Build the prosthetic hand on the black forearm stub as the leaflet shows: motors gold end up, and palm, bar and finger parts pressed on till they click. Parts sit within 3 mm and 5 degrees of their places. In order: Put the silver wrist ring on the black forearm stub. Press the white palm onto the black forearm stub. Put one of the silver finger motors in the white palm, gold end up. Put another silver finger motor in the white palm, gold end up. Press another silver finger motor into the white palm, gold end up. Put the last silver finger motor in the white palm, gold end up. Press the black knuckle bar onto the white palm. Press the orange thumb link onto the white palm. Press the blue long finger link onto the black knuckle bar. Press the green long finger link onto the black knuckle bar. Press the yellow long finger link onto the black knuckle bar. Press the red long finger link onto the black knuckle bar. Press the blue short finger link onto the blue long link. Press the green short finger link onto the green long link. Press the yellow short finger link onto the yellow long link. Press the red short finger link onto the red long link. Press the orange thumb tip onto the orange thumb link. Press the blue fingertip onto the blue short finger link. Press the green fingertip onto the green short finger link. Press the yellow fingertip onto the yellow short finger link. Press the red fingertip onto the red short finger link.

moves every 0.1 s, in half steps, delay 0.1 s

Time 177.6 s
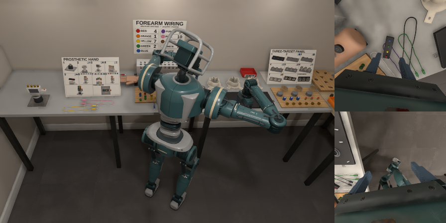C545 R640780544500600501530500405110e658731472 L571810653500600500577500436051e500742632

L490536504
L491536503
L494536503
L497534500
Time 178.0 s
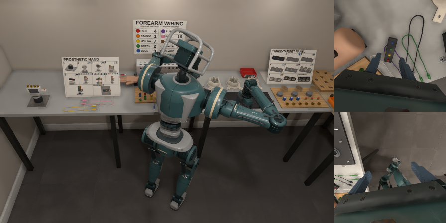C545 R640780544500600501530500405110e658731472 L569817654500600500577500436051e499746632

L499528501
L500522500
L500516500
hold
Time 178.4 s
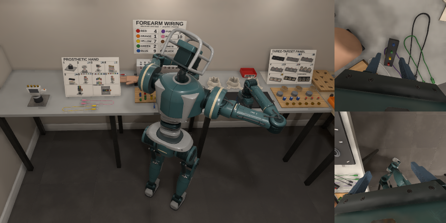C545 R640780544500600501530500405110e658731472 L569823654500600500577500436051e500749631

L500502500
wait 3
L500502500500498500496
hold
L501504501
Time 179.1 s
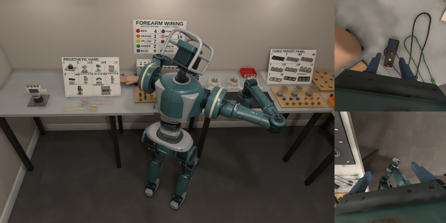C545 R640780544500600501530500405110e658731472 L569824654500600500577500436047e500750631

L503506500
L504508499
L501510499
L500510500
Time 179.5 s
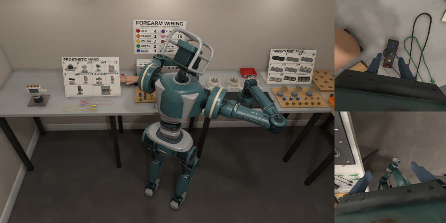C545 R640780544500600501530500405110e658731472 L569825654500600500577500437047e501750630

L500510500
L500510500
L500510500
L501508499
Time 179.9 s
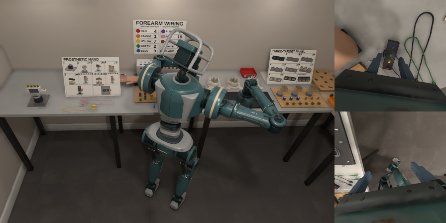C545 R640780544500600501530500405110e658731472 L569827654500600500577500437047e501751630

L501508499
L500510500
L500512500
L500510500
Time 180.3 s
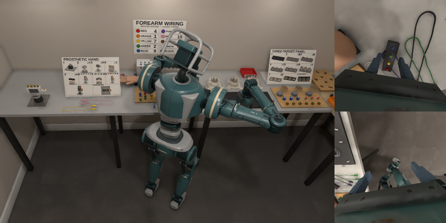C545 R640780544500600501530500405110e658731472 L569829654500600500577500437047e502752630

L500508500
L500508500
L500506500
hold
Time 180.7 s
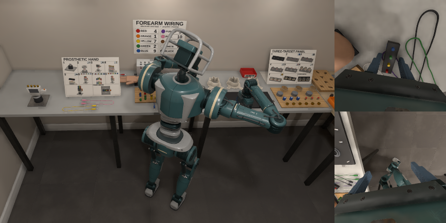C545 R640780544500600501530500405110e658731472 L569831654500600500577500437047e502753629

hold
L500500500500500500460
L500500500500500500460
L500500500500500500460
L500500500500500500464
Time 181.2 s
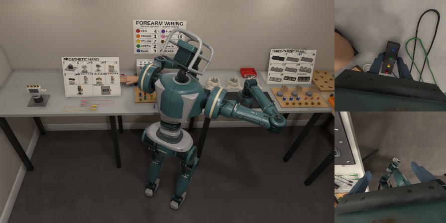C545 R640780544500600501530500405110e658731472 L569831654500600500577500437036e502754629

hold
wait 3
L500496500
L500490500
L500484503
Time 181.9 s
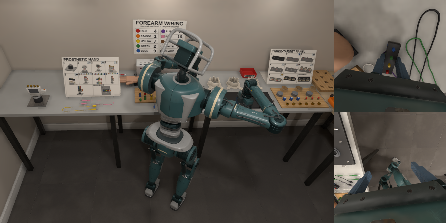C545 R640780544500600501530500405110e658731472 L569831654500600500577500437030e502753629

L499480501
L500476500
L500474500
L500474500
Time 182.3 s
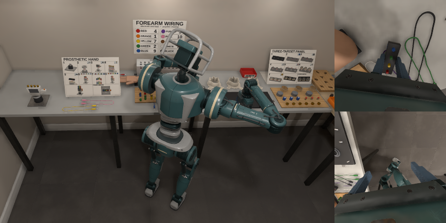C545 R640780544500600501530500405110e658731472 L569827654500600500577500437030e501751630

L500476500
L500482500
L500486500
hold
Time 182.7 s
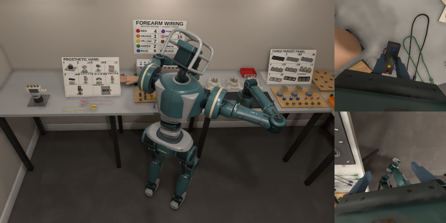C545 R640780544500600501530500405110e658731472 L569822654500600500577500437030e500749631

hold
hold
L499484499
L496466496
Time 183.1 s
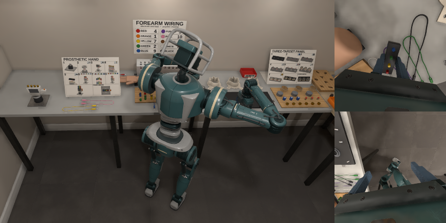C545 R640780544500600501530500405110e658731472 L569821654500600500577500437030e500749631

L493446496
L487434496
L473422496
L458420491500498500500
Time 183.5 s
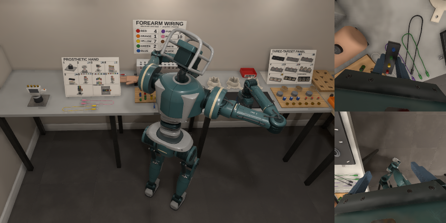C545 R640780544500600501530500405110e658731472 L568811654500600500577500437030e496743633

L444432488500486500500
L432448488499474501500
L421462491499470501500
L411468490497470500500
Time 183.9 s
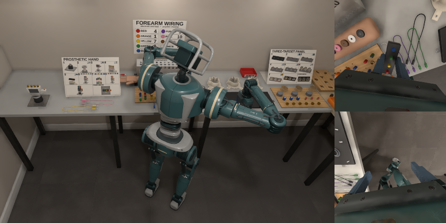C545 R640780544500600501530500405110e658731472 L556796651500600501583500444030e483736634

L408472487497472500500
L408472487499472501500
L408474487499472501500
L410478488500472500500
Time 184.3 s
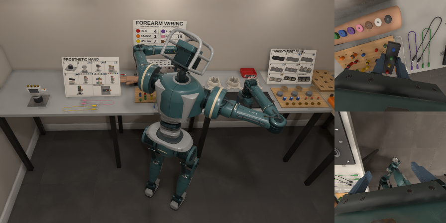C545 R640780544500600501530500405110e658731472 L537790649500600500593500463030e464734631

L407480488500474500500
L407482488499474501500
L410482488499472501500
L415484488499470501500
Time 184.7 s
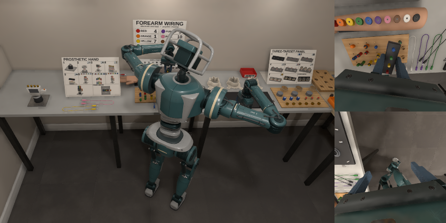C545 R640780544500600501530500405110e658731472 L517785647500600500598500483030e446732623

L419486490500468500500
L422490490500466500500
L421492491499466501500
L419492490499466501500
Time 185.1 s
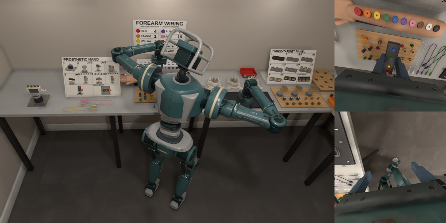C545 R640780544500600501530500405110e658731472 L500782644501600500600499506030e431731612

L418494488500466500500
L417496487500464500500
L415496488499464501500
L415496491499466501500
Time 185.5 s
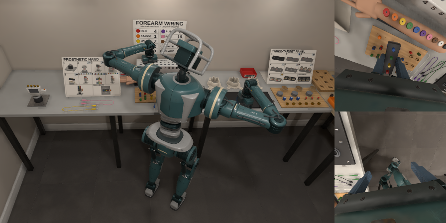C545 R640780544500600501530500405110e658731472 L482781642501600500595499532030e420731599

L414496492500466500500
L414494492500466500500e469504435
L414492490501466501500
L417494487500466503500
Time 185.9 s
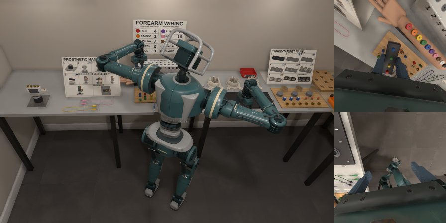C545 R640780544500600501530500405110e658732472 L463780640501600500584500555030e413731585

Re500498500 L417496484499466501500e483504440
L417498484500466500500
L415498482500466500500
L414500478500468500500
